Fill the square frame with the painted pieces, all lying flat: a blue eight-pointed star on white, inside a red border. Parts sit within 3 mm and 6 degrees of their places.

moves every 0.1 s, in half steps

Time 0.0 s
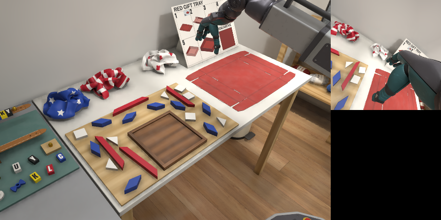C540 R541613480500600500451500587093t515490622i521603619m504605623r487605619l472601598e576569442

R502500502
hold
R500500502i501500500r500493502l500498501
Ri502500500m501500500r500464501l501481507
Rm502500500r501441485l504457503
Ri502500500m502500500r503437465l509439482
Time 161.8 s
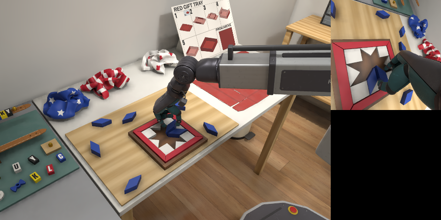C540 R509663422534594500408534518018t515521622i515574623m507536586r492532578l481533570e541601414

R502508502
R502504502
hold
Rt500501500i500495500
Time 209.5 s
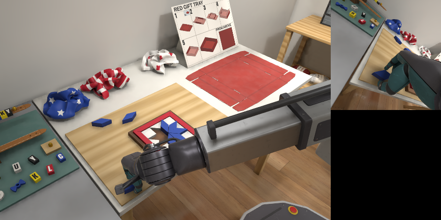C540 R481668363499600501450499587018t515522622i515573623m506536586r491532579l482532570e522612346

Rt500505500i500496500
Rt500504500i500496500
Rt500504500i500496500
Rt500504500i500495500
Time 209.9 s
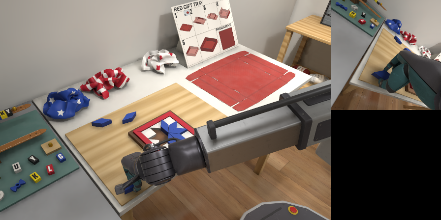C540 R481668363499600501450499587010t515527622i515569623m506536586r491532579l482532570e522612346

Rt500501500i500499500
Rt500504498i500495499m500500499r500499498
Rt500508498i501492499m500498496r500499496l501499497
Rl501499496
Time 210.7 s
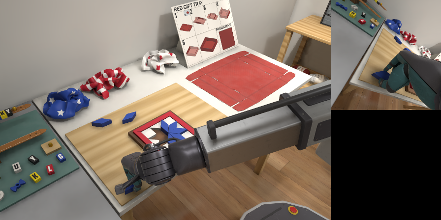C540 R481668363499600501450499587007t515527622i515566623m506533580r492530573l483530564e522612346

R500496502i501494499m500499496r500499496l501500497
R500488502m501499496r500499496
R500478504
R500468504m500500497r500499496l500501498
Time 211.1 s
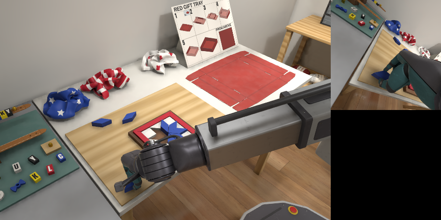C540 R481665363499600501450499587007t515527622i516566623m507532575r492529569l483530561e522610346

R502464504
R505470514
R513480529500496502500
R526480554498494502500m500500498r500501498
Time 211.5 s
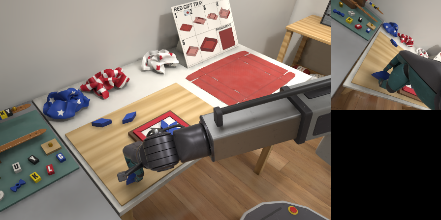C540 R482660366499600501450498586007t515527622i516566623m507533574r492528567l483531559e524605349

R536474575496492502500
R543474586496490502500
R546478590496488502500
R546490592498488502500
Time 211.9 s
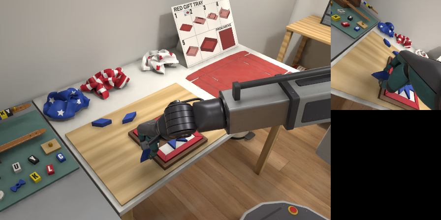C540 R492655385497600498442500582007t515527622i516566623m507533572r492529566l483531559e535600365

R546500594498490502500
R546512596496490502500
R544518592496490502500
R531514563498492502500
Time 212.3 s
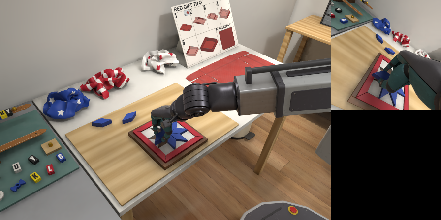C540 R501658404496600495436501577007t515527622i516566623m507533572r492529566l483531559e547601384

R515508533
R505502514
hold
hold
hold
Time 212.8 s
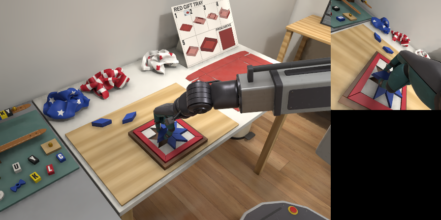C540 R502658406495600495436501577007t515527622i516566623m507533572r492529566l483531559e549602387

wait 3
R502506502498498498500
R502512502
R500514502
R500512502502500500500
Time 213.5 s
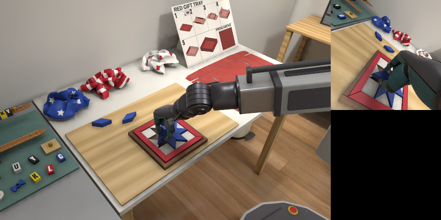C540 R502660406496600495435502576007t515527622i516566623m507533572r492529566l483531559e549603388

R500510502
R502508502502500498500
R504504502506500495500
R504502502512500495500
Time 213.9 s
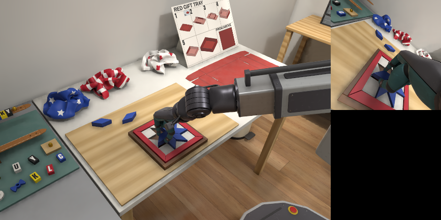C540 R502662406498600497435501576007t515527622i516566623m507533572r492529566l483531559e548605387

R502502500515500492500
R500502496517500490500
R498504498513500493500
R500506500
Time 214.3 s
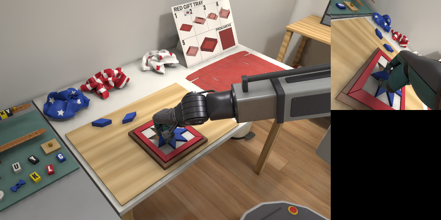C540 R503663405504600508435496576007t515527622i516566623m507533572r492529566l483531559e546606382

R500506502
R500506504498500500500
R502504504492500503500
R504504504489500507500
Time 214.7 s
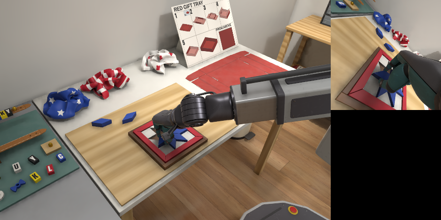C540 R503664406503600507435497576007t515527622i516566623m507533572r492529566l483531559e546607383

R502502502489500507500
R502502500492500505500
R500502500
R500504502498500500500t501506498i500495499r500500498
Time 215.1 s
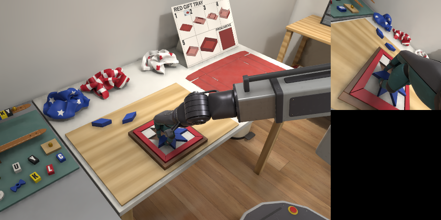C540 R503665405499600502435498576007t515528622i516566623m507533572r492529566l483531559e548607384

Rt500502500i500498500r500500499
R502500502t500499500i501500500r500500501
Rt500499500i500501500r500500501
Rt500499500r499500500
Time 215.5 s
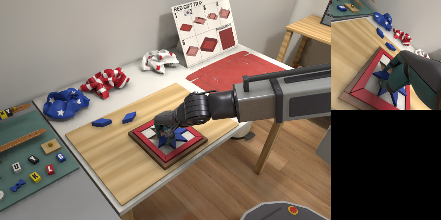C540 R503665405500600501435499576008t515527622i516568623m507533572r492529567l483531559e548608384

Rt500498500i500501500r500500499
R500500502t500496500i500502500
Rt500494500i500507500m500501503r500500503l500500502
hold
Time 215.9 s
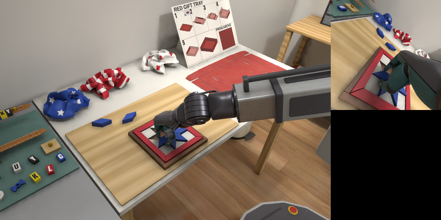C540 R503665405500600501435499576013t515524622i516570623m507533573r492529567l483531559e548608384

Rt500496500i500504500m500500508l500499506
Rm500501506r500501503l500500505
Rt500499500r500501503l500500506
Rm500501503r499501503
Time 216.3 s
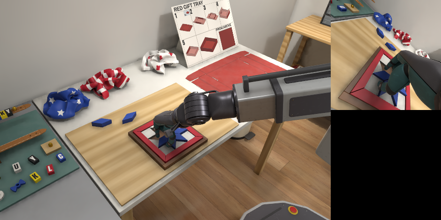C540 R503665405500600501435499576019t515520622i516575623m507534580r492530573l482531565e548608384

Rm500501503r499501503l500500504
Rt500501500m500501503r499501503l500501502
Rm500501503r500501503l500501502
Rm500501503l500501502
R500496502m499501503l500501502
R500486502m499501503l500501502
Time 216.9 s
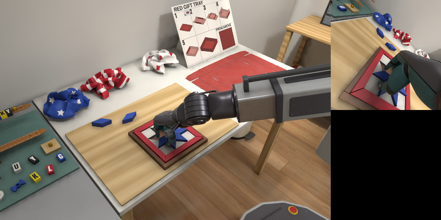C540 R503665405500600501435499576019t515521622i516574623m507535585r491531578l482532569e548608384

R498474504
R489476507
R473484513
R446486526500502500500
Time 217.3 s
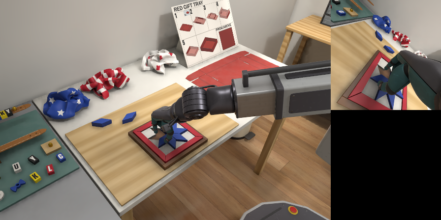C540 R500661406500600501435499576019t515521622i516574623m506536587r492531578l482532570e545604385

R423482534
R410482540500504500500
R404484542500504502500
R402492544500504502500
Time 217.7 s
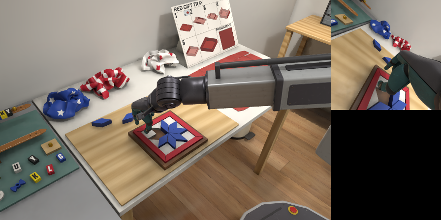C540 R482657414500600501437499578019t515521622i516574623m506536587r492531578l482532570e527602391

R402498542
R402508542500502502500
R402516542502504502500
R402524542
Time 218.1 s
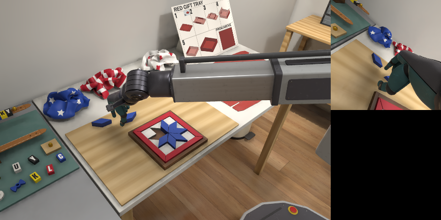C540 R460659422500600501439499579019t515521622i516574623m506536587r492531578l482532570e505604399

R406526542500504502500
R435520531
R467510515
R490504505
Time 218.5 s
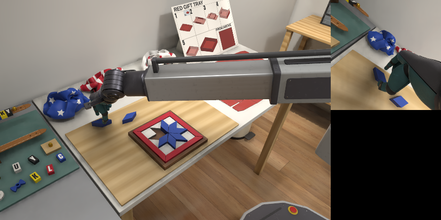C540 R446663428500600501440499580019t515521622i516574623m506536587r492531578l482532570e490607404

hold
hold
hold
hold
R502504504
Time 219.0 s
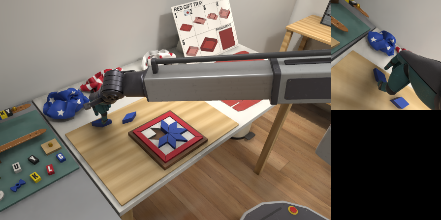C540 R446663428499600501440499580019t515521622i516574623m506536587r492531578l482532570e490608404

R503510506
R503512506
R502512504
R502512502
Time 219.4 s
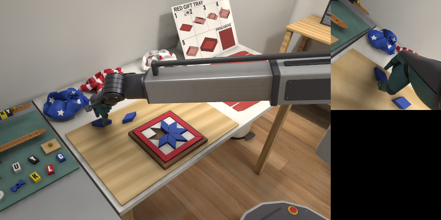C540 R446666429499600501440499580019t515521622i516574623m506536587r492531578l482532570e490610404

R500512502
R500510502500500502500
R500508502
hold
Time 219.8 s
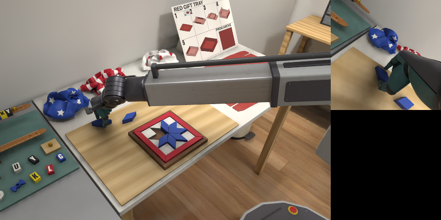C540 R446668429498600502440498580019t515521622i516574623m506536587r492531578l482532570e491612404

hold
Rt500501500i499496500
Rt500505500i499493500
Ri500492499
Ri501492499
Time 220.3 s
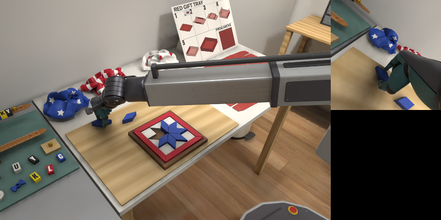C540 R446668429498600501440498580013t515524622i515568623m506536587r492531578l482532570e491612404

Rt500504500
Rt500501500i500502500
Rt500505499i500499500m500499498r500499498l501500499
Rt501507498i501496500m501498496r500499496l501499496
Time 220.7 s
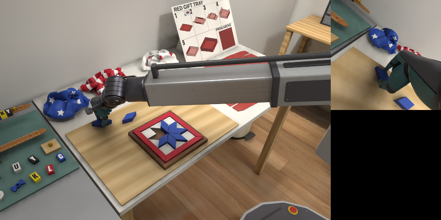C540 R446668429498600501440498580011t515526622i515567623m506536587r492531578l482532570e491612404

Ri501494499l502499496
Rt501506499i501492499m501498496r500499496l502499496
Rt500506499m500498496r500499496l501500496
Rm500498496r500499496l501499496
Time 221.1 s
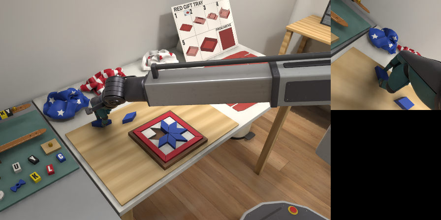C540 R446668429498600501440498580008t515527622i516566623m507534582r492530573l483531564e491612404

Rt500507498m500499496r500499496l501500496
R502498502t501508498m500499496r500499496l501500497
R502490502
R500480502i500494499m500500496r500500496l500500498
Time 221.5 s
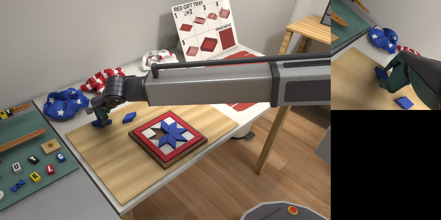C540 R446667429498600501440498580007t515527622i516565623m507532577r492529569l484531560e491612404

R500472502
R504466502500502500500
R520470500500508500500m500500497r500500497
R542476494500516500500
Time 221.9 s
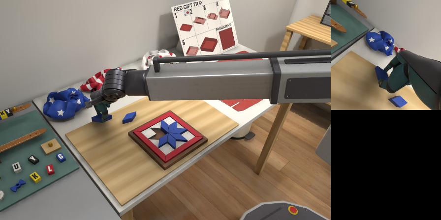C540 R448661428498600502442498582007t515527622i515565623m507533574r492529567l483531558e492606403

R579472486500532502500
R613466480498546504500
R636472476498554504500
R644484473500558504500
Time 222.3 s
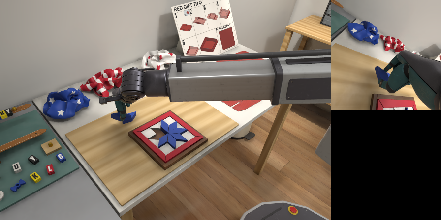C540 R465656425496600501464497593007t515527622i515565623m507533572r492529566l483531558e508601395

R648504472502562504500
R640518473502558504500
R601520483500542500500
R553512492500522498500
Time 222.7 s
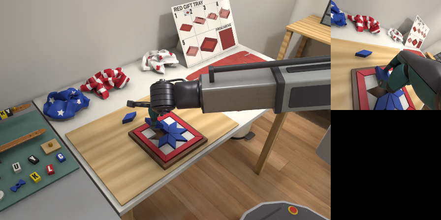C540 R495657419493600505504495600007t515527622i515565623m507533572r492529566l483531558e526603387

R518506498
R504502502500502498500
R500500502
hold
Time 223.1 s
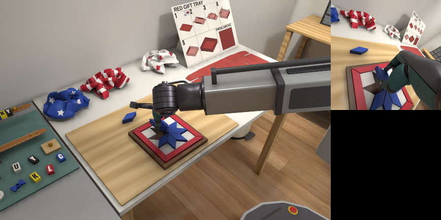C540 R498658419494600505510495599007t515527622i515565623m507533572r492529566l483531558e527604386

hold
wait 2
R498506502498498500500
R498510500498496500500
R498512500
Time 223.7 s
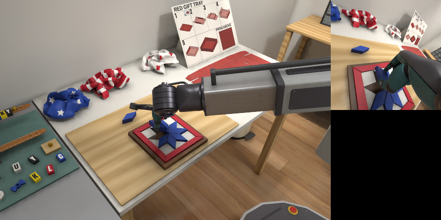C540 R498659418494600505509496600007t515527622i515565623m507533572r492529566l483531558e527605387

R498510502498498498500
R500510502
R500508504498500496500
R504504502497500494500
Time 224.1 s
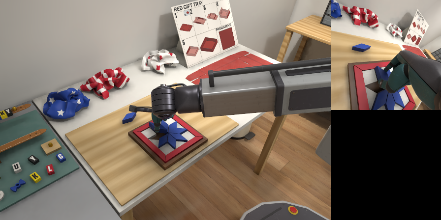C540 R498662418496600503508497600007t515527622i515565623m507533572r492529566l483531558e526606387

R506502501495500490500
R502502504492500485500
R497504506490500481500
R496504504493500487500
